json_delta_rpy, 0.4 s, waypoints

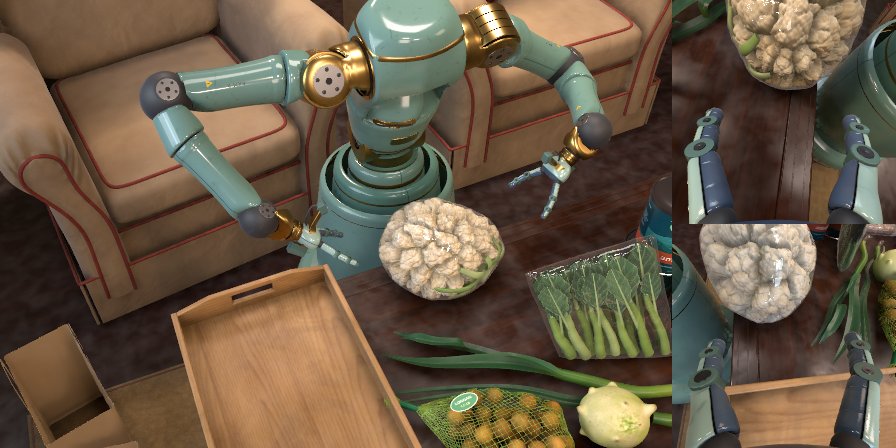R 294 -212 155, 21 81 -55, 97 -9 24, 83, tips 0 -50 96, 0 49 97. L 287 169 124, 7 -73 -68, -100 -9 0, 83, tips 0 50 96, 0 -49 97. Camera 1109 -504 1080, -67 23 -71, 36 93 -4

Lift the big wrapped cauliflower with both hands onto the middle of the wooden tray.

{"right": {"position": {"x": 3.3, "y": 38.0, "z": -57.7}, "rotation": {"roll": -0.1, "pitch": 1.1, "yaw": 4.1}, "index": {"index_x": 0.0, "index_y": -0.1, "index_z": 0.0}}, "left": {"position": {"x": -7.8, "y": -33.1, "z": -50.1}, "rotation": {"roll": -5.5, "pitch": -0.5, "yaw": 3.7}}}
